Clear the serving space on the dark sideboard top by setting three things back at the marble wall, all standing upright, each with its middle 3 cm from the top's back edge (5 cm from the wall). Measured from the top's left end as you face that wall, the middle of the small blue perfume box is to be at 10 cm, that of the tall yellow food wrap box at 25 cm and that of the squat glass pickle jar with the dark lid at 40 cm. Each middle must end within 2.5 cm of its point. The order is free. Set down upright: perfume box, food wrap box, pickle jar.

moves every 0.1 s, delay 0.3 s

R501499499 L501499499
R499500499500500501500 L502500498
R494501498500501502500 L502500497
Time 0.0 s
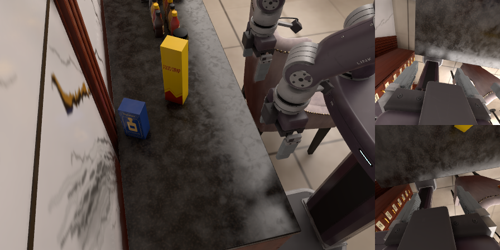C555 R545660413500600500478500598094e586547406 L547651345500600500478500598094e596549324

R487504497500501504500 L503500494
R478507496500502507500 L505500491
R470509495500503509500 L506499487
R464511494499503511500 L506499484
R460512493499504512500 L507499482
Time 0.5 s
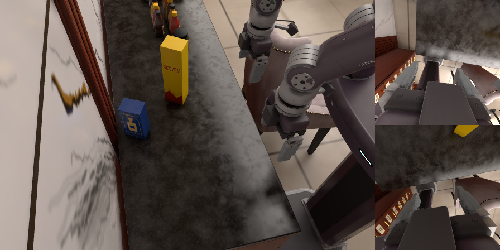C555 R539662412494600500480499598094e583548406 L548652343500600500478500598094e596548323

R458513493500504513500 L508499482
R456513492500504514500 L509499482
R455513491500505515500 L510499481
R457514491500505515500 L510499480
R458514491499505515500 L510499480
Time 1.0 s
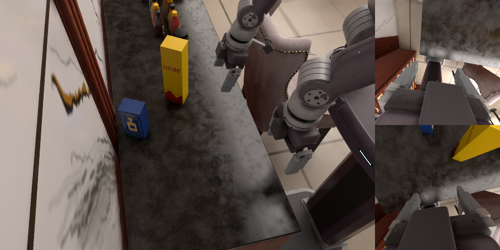C555 R514670409472596501488496599094e570555405 L552652333500600500478500598094e600546319

R461512492500505515500 L509499480
R463511492500505515500 L508499479
R466511493500505514500 L508500479
R468511493500505514500 L509500480
R471510493500505515500 L509500480
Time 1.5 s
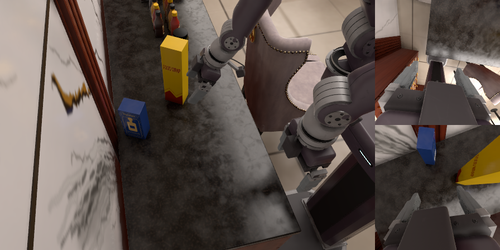C555 R492678405449586504499495600094e556566403 L556652322500600501478499598094e604545314

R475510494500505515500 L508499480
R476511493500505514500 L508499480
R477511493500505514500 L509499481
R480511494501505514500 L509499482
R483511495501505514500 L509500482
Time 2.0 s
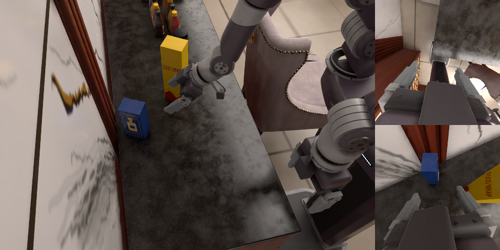C555 R477685401430571510510496599094e547579398 L560652311500600501478499598094e607543311

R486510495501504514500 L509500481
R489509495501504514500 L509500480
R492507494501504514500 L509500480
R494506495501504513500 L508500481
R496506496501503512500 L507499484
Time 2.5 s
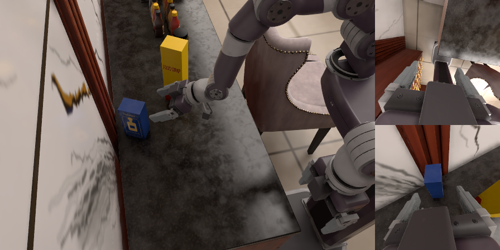C555 R469691399416551518519498598094e541595392 L564652301500600501478499598094e610543308

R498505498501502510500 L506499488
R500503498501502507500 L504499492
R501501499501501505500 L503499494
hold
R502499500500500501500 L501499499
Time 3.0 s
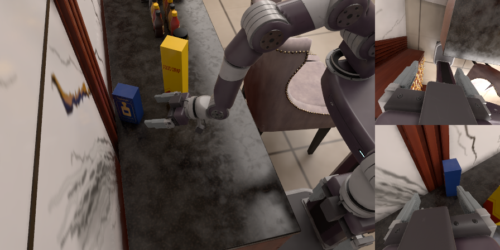C555 R467694397409536523524500597094e539607388 L567652294500600500478500598094e612543306

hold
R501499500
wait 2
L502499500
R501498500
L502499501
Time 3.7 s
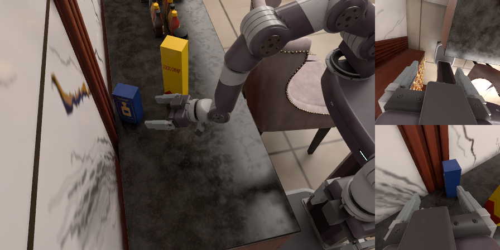C555 R467694397409534523524500597094e539608387 L567652293500600500478500598094e612543305

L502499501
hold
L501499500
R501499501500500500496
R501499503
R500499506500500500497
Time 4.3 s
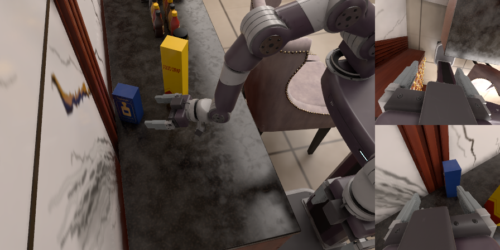C555 R467694397409534523524500597094e539608387 L567652293500600500478500598094e612542306

R498498512
R496498517500501500496
R495498520
R494498522500502500500
R492499522
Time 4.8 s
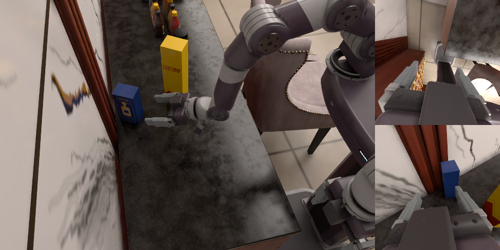C555 R466693400409534523524500597083e538608391 L567652293500600500478500598094e612542306

R489501521500501501500
R485503517500501501500
R483505512500501500500
R482507508
R480507506
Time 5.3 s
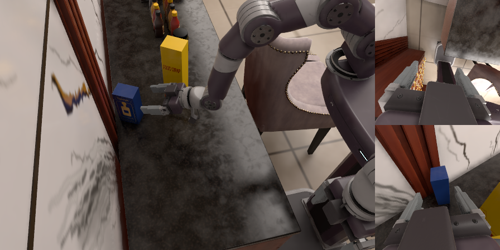C555 R459694412409534525527500596083e536610399 L567651293500600500478500598094e612542306

R480506505
R480506505
R481506505
R482506504
R484505503
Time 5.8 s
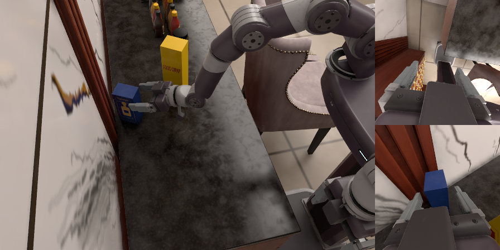C555 R448698416410534526528500596083e534618401 L567651293500600500478500598094e612542306

R487505503
R489504503
R492502503
R495501502
R497500501
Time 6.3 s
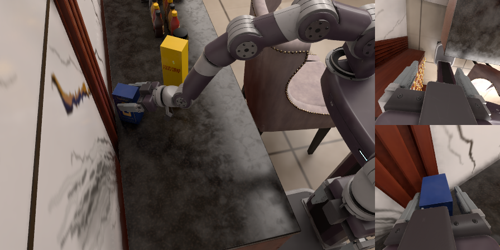C555 R440702418410534526528500596083e533626403 L567651293500600500478500598094e612542306

R499500500
R500499500
hold
hold
R502498500500500500492
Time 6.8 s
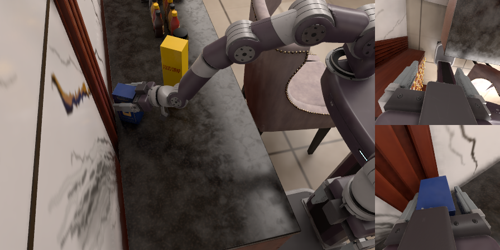C555 R437703419410534526527500596083e532629404 L567651293500600500478500598094e612542306

hold
R501499500500500500492
hold
R501499500500500500492
hold
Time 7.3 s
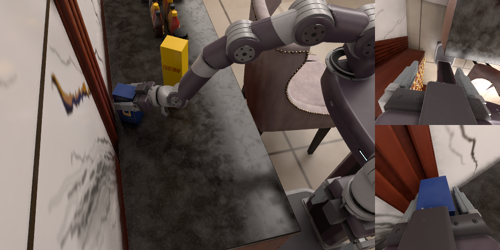C555 R437703419410534526527500596066e532629404 L567651293500600500478500598094e612542306

R501499500500500500492
hold
R501498500500500500492
hold
hold
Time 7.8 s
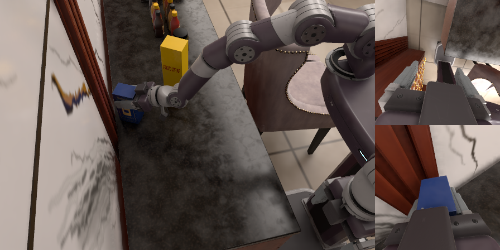C555 R437703419410534526527500596059e532629404 L567652293500600500478500598094e612542306

hold
hold
hold
R502498500
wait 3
R501496499
R501493498
R502489497
R504487495
R506485491
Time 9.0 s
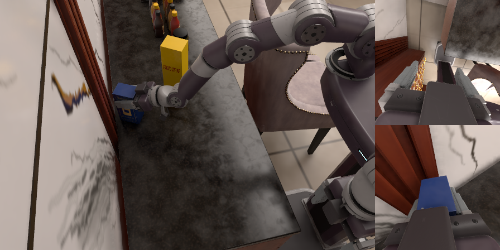C555 R437702419410535526527500596059e532627403 L567652293500600500478500598094e612542306

R508485487
R509487481
R508489476500499501500
R509491471500497501500
R510492468500497500500
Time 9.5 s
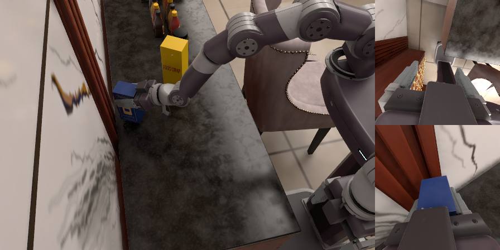C555 R440695414410534526527500596059e533619400 L567651293500600500478500598094e612542306

R510494466500496500500
R509495465500495500500
R509496464500494500500
R509495464500493500500
R509496464500492500500
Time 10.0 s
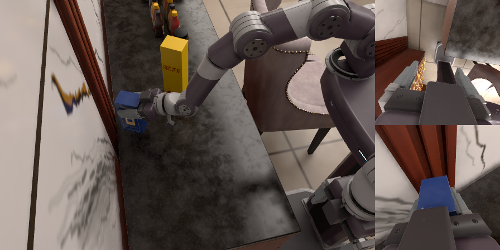C555 R444693397408534520521500598059e535614391 L567652293500600500478500598094e612542306

R509497464500492501500
R508498463500492501500
R508499463500492500500
R507499463500492500500
R507499464500492500500
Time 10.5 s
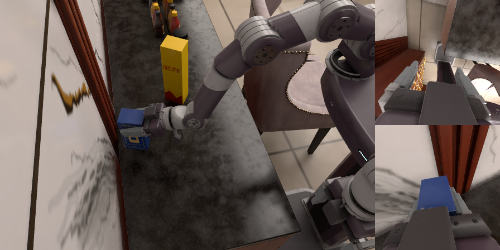C555 R448692379406534508509500600059e537612382 L567652293500600500478500598094e612542306

R507499464500492500500
R507499464500492500500
R506498464500492500500
R504497464500493500500
R503498463500493500500
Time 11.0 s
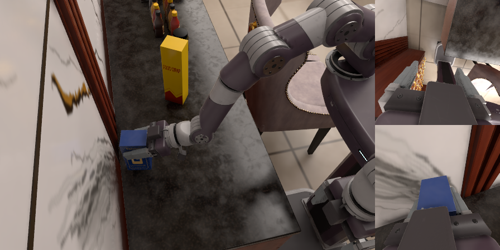C555 R452692357406534494493500600059e540613374 L567652293500600500478500598094e612542306

R503498462500494500500
R504498462500495500500
R505498463500496500500
R505499467500497500500
R504499470500497501500
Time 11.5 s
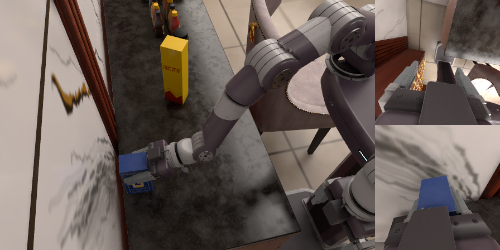C555 R453692339408534484483500598059e542616366 L567652293500600500478500598094e612542306

R503501471
R503502471
R502503473
R501505477
R501508482
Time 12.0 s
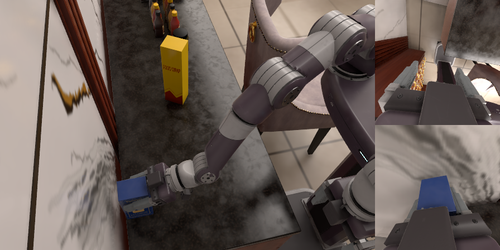C555 R454693321408534480478500598059e546622358 L567652293500600500478500598094e612542306

R501510486
R501510492
R501509497
R501506499
R501503500
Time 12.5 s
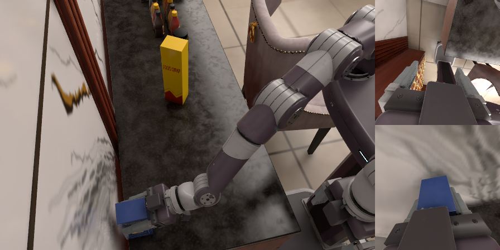C555 R454698309408534480478499598059e548633354 L567652293500600500478500598094e613542306

hold
hold
hold
hold
hold
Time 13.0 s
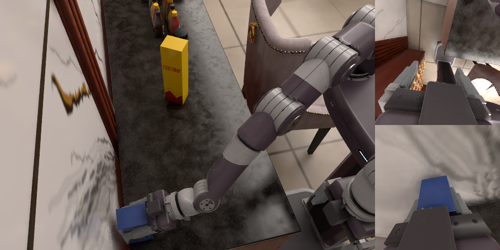C555 R454701309408534480478500598059e549636354 L567652293500600500478500598094e613542306

R501499503
hold
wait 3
R501500501
R501501502
R501501502
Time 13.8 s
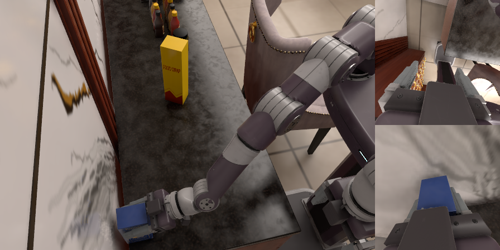C555 R454701309408534480478500598059e549636354 L567652293500600500478500598094e612542306

R501501502
hold
R501500502
hold
R502500502
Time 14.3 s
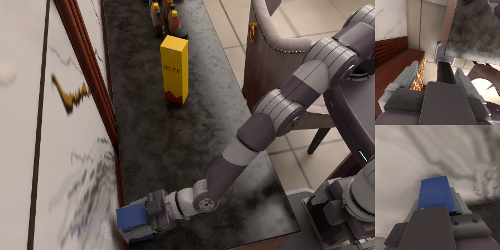C555 R454703309408534480478500598059e549638354 L567652293500600500478500598094e612542306

R502500501500500500500
R501498501500500500500
hold
hold
R502498501
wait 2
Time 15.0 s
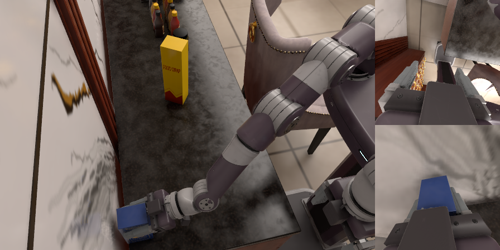C555 R454703309408534480478500598059e549638354 L567652293500600500478500598094e612542306

R501499501
R501500501500500500535
hold
hold
hold
